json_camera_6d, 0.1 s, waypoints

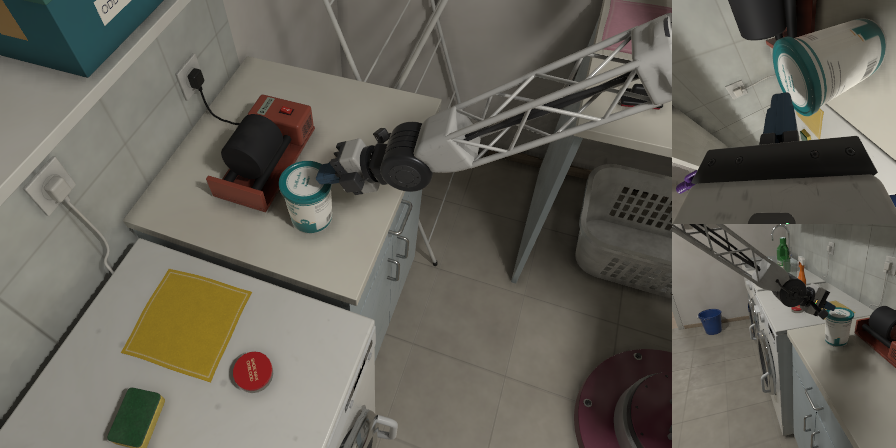R -21 -99 1034, -81 10 58, 52 59 62, 0. Camera 957, -6 -57 -82
{"arm": {"position": [-0.021, -0.099, 1.034], "rotation": [0.276, -0.800, 0.532, 0.515, 0.591, 0.621], "gripper": 0.000}}

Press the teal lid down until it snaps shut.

{"arm": {"position": [-0.035, -0.103, 1.035], "rotation": [0.271, -0.801, 0.534, 0.695, 0.546, 0.467], "gripper": 0.000}}
